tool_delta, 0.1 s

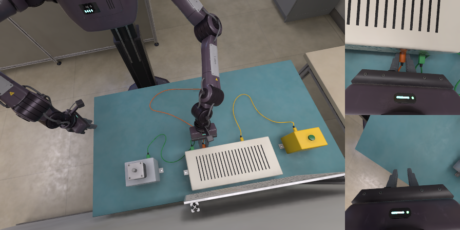R -447 731 261, 17 97 20, 76 0 -65, 27. L 79 814 165, 8 88 -47, -99 1 -16, 17. Base. Camera 873, -8 92 37, 100 9 0

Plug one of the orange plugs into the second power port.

R500499500500500500500 L499500499500500500514 B500500500
